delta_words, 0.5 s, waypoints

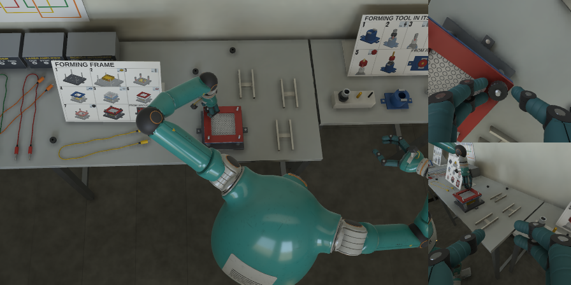R 662 1463 499, -66 45 60, 66 -4 75, 40, tips 0 -29 146, 12 28 146, -12 28 146. L 42 1681 734, 2 100 -1, -61 2 79, 32, tips 0 25 146, 12 -24 147, -12 -24 147. Base. Camera 1784, 4 94 33, 100 -4 0

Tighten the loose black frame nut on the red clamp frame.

R right 0 close 1t500500500i500499500m500500499 L left 1 near 3 ccw 62 tipleft 1 open 1t500499500i500500500m500500500 B500500500
